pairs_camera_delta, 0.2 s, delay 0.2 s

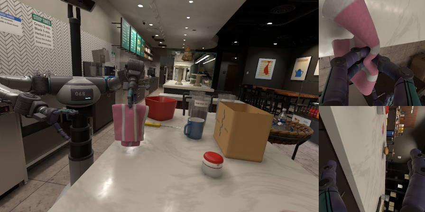R -297 64 486, 90 41 -10, 38 -89 -24, 83, tips 0 -50 96, 8 49 97, -8 49 97. L -107 2 543, -5 94 -34, -5 -34 -94, 0, tips 0 4 94, 8 -5 95, -8 -5 95. Camera 1176, 8 -97 -22

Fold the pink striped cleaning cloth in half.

R: position x=+0 y=+0 z=+0 thumb thumb_x=+0 thumb_y=+0 thumb_z=+0 index index_x=+0 index_y=+0 index_z=+0 middle middle_x=+0 middle_y=+0 middle_z=+0 | L: position x=+7 y=-11 z=+51 rotation rx=+13.3 ry=+3.2 rz=+2.9 thumb thumb_x=+0 thumb_y=-9 thumb_z=-5 index index_x=+0 index_y=+8 index_z=-4 middle middle_x=+0 middle_y=+8 middle_z=-4
